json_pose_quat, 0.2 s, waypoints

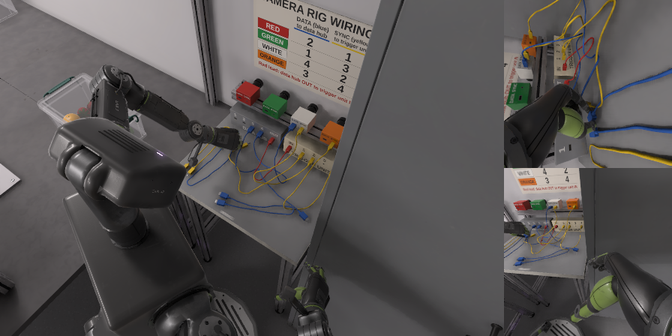R 312 -144 135, -14 61 -78, 98 22 -1, 96, tips 15 -12 123, 21 106 124, 4 106 125, -13 107 122, -28 104 102. L 456 433 17, 45 41 -79, -67 74 0, 6, tips 15 -31 124, 15 -62 125, 7 -43 74, -10 -40 66, -21 -39 60. Base. Camera 61 -356 1085, 30 50 -81, 85 -53 -1
{"right": {"position": [0.312, -0.144, 0.135], "rotation": [0.261, -0.591, -0.735, -0.206], "gripper": 0.096, "thumb": [0.015, -0.012, 0.123], "index": [0.021, 0.106, 0.124], "middle": [0.004, 0.106, 0.125], "ring": [-0.013, 0.107, 0.122], "little": [-0.028, 0.104, 0.102]}, "left": {"position": [0.456, 0.433, 0.017], "rotation": [0.303, -0.341, 0.882, 0.116], "gripper": 0.006, "thumb": [0.015, -0.031, 0.124], "index": [0.015, -0.062, 0.125], "middle": [0.007, -0.043, 0.074], "ring": [-0.010, -0.040, 0.066], "little": [-0.021, -0.039, 0.060]}, "base": [0.000, 0.000, 0.000]}

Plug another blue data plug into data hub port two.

{"left": {"position": [0.457, 0.434, 0.037], "rotation": [0.306, -0.310, 0.894, 0.106], "gripper": 0.000, "thumb": [0.016, -0.037, 0.123], "index": [0.016, -0.056, 0.124], "middle": [0.006, -0.044, 0.074], "little": [-0.021, -0.040, 0.059]}}
